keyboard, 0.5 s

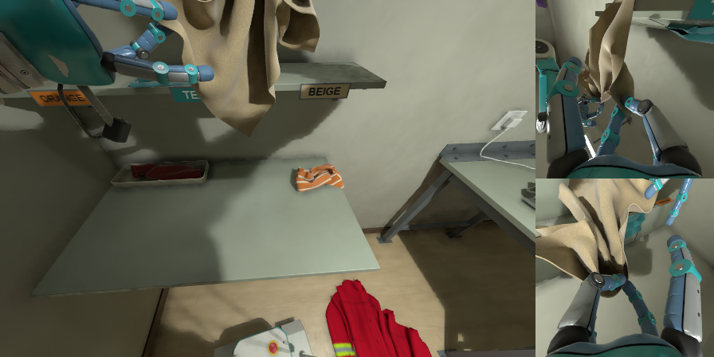R 8 -96 316, -58 59 56, -43 -81 41, 0, tips 0 -8 121, 75 0 122, 0 4 119, -75 0 122. L -118 15 270, 69 -8 72, -37 81 45, 0, tips 0 5 125, 75 0 122, 0 -5 127, -80 0 120. Base. Head -15 45. Camera 1274, 0 71 71, 100 0 0

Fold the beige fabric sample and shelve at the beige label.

R> a3 f40 w2 k1 l1 L> a26 r29 w1 k18 q4 l3 ring 3 0 1
